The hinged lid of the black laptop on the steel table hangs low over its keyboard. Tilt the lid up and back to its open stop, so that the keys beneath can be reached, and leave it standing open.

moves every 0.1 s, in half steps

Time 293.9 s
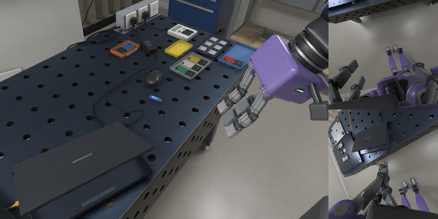C545 R537584331455589510588543519000e630558370 L532565252500600500559500581128e512544181

R466506504500530525500
R467506506500530525500
R465506507501528524500
R465508507501528524500
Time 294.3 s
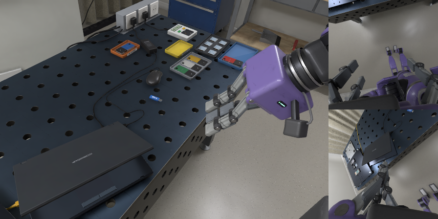C545 R529585333443579522581558500000e628559370 L532565252500600500559500581128e512544181

R465508507502528526500
R465508507503526528500
R464506505503524528500
R464506508503524528500
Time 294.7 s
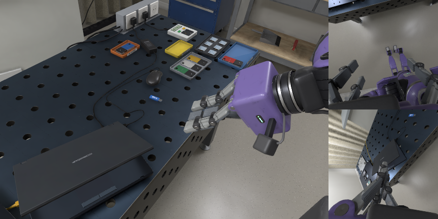C545 R521587334434566536566574486000e623560369 L532565252500600500559500581128e512544181

R462508509504524529500
R461508507505522531500
R463506506505520531500
R463506506506518533500e460514492
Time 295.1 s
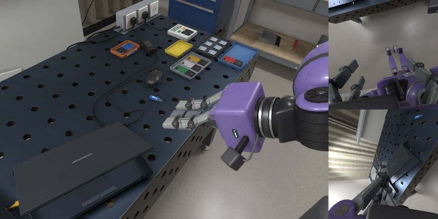C545 R514588336428551548547586480000e614564369 L532565252500600500559500581128e512544181

R461508507508518532500e456512489
R467506506508514528500e461514491
R477504503507508521500
R488502502504504512500
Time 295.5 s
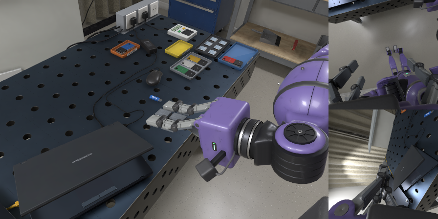C545 R506590337425532558525595481000e606567367 L532565252500600500559500581128e512544181

R496502502500502504500
R500500500
hold
hold
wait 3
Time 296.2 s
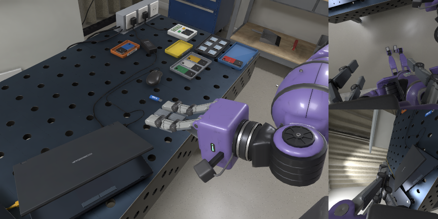C545 R506589337425531558524595481000e605567367 L532565252500600500559500581128e512544181

hold
hold
R498508501e497516504 L500506500
R498518501e493540508 L498516501e496516502
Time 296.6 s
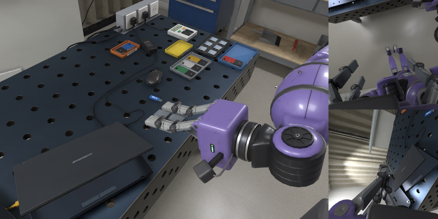C545 R506591337425531558525595481000e605569367 L532566252500600500559500581128e512544181

R498530501e491556509 L498526501e495526503
R499536503e490562510 L498534501e495534503
R500542500e489568508 L498542501499500498500e494540501
R500548500e489572508 L500548500e493542499
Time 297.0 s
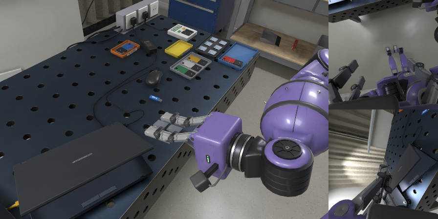C545 R506600337425531558525595481000e603582369 L531574252501600500558500581128e511552181

R500544500500500500500e489562506 L500544500e496540500
R500542500e489558506 L500542500e494540501
R500536500e491552505 L500536500e495538503
R497540499e491554505 L500540500e494540501
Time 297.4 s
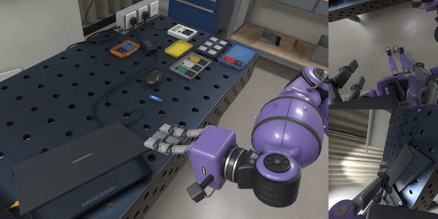C545 R506609337425532558525595480000e601595370 L531583252501600500558500581128e509560181

R500540500e491552505 L500540500e494540501
R500538500e491550505 L498538501e495538503
R500538500e491552505 L500538500e495540503
R500542500e489556506 L500542500e493544504
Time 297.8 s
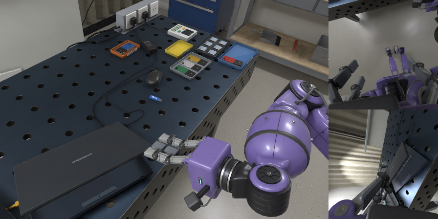C545 R506618337425532558525595480000e599607371 L531592252501600500558500581128e508569182

R498546501e489556506 L500544500e493544504
R498546501e489556506 L500544500e492544502
R500540500e489552506 L500540500e493542504
R500538500e488554504 L500540500e493542504
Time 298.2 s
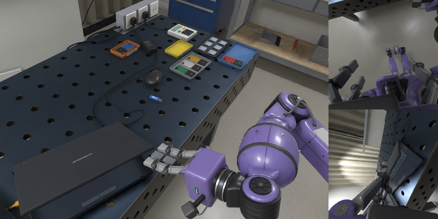C545 R506627337425532558525595480000e596619372 L531602252501600500558500581128e506579182

R500540500e488554504 L500542500e493542504
R498542501e488552504 L498544501e492542502
R498538501e488548504 L496540502e491542505
R500536500e487548505 L496542505499500498500e489544508
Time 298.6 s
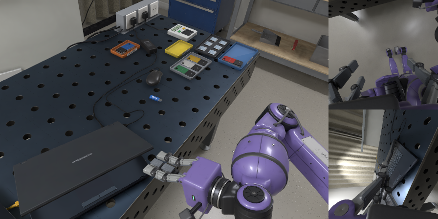C545 R506636338425532558525595480000e594630373 L531611253501600500558500581128e505588183

R501538497e485552506 L492548506498500496500e487548509
R500542500e484554504 L489554508498500496500e485552510
R498540501e485554506 L487554509498500496500e483552511
R500536500e484552504 L487554509498500496500e484550513
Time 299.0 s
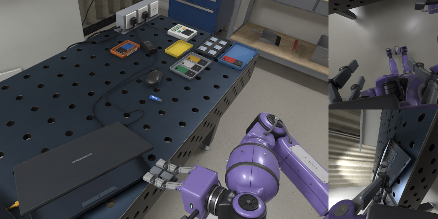C545 R506645337425532558525595480000e591642374 L528623255504600498558499581128e501599185

R502534499e484548504 L487550509498500496500e484548513
R502528499e484544504 L489540508498500496500e487544514
R502516499e483536502 L492528506e491534514
R502506499e489522501 L496514502e497520506
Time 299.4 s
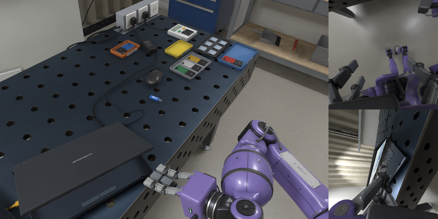C545 R506650337425532558525595481000e587652375 L526631256505600497558499581128e498609188

R502498499501500502500 L500504500
hold
hold
hold
